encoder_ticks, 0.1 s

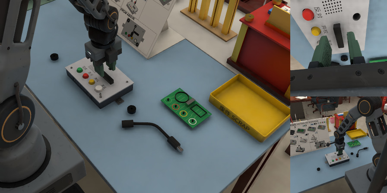R joints -22 26 122 0 32 -69, 412 139 82, 0 0 -100, 100 1 0, 32. Torso joints 505. Base. Camera 10 -482 787, 45 48 -75, 76 -65 4
1803,2340,3438,2051,2411,1262,32,505,0,0,2048

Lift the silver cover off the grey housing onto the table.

1803,2344,3438,2049,2407,1263,32,505,0,0,2048
